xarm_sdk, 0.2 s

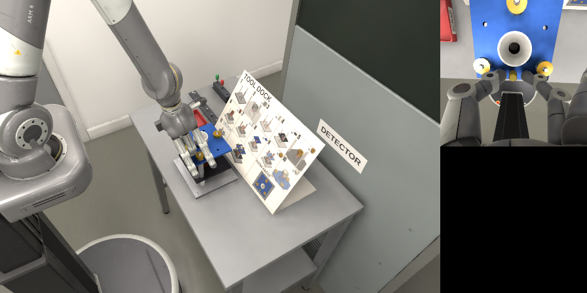R 449 22 999, 17 0 -99, 1 -100 0, 26, tips 0 -25 176, 30 122 159, 0 24 178, -30 125 157. Base. Camera 211 -651 1792, 31 58 -75, 88 -48 -1
arm.set_servo_cartesian([449.2, 21.7, 999.2, -179.9, -9.7, 0.8])
arm.set_gripper_position(143)
arm.move_thumb(0.0, -25.3, 175.6)
arm.move_index(30.3, 122.5, 159.0)
arm.move_middle(0.0, 23.7, 178.2)
arm.move_ring(-30.3, 124.6, 157.1)
base.move(0.0, 0.0, 0.0)

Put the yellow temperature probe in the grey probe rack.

arm.set_servo_cartesian([449.4, 22.2, 999.8, -179.9, -9.8, 1.0])
arm.set_gripper_position(139)
arm.move_thumb(0.0, -24.2, 175.6)
arm.move_index(30.3, 125.7, 155.8)
arm.move_middle(0.0, 22.2, 178.2)
arm.move_ring(-30.3, 124.3, 157.4)
base.move(-0.1, 0.0, 0.0)
